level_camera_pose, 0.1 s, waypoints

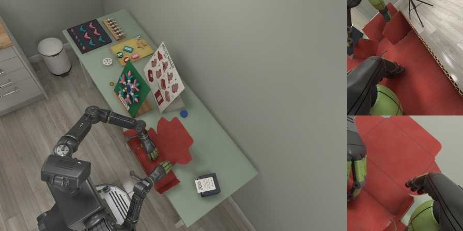R 74 1518 428, 34 86 37, 58 -51 64, 96, tips 14 -12 123, 21 106 124, 4 106 126, -13 107 122, -28 105 102. L -22 1578 553, 2 100 -1, -55 2 83, 96, tips 16 8 123, 21 -105 125, 4 -107 125, -12 -107 122, -28 -103 103. Base. Camera 2444, 9 88 47, 100 -10 0
R518880357534586537558449564096t500500500i500500500m500500500r500500500l500500500 L495895388502600499445502583096t500500500i500500500m500500500r500500500l500500500 B500500500

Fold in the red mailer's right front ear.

R514879362537587533564451559096t502502501i500499500r500499500 L494897389499600502444498583096i500498500m498506502r500501500
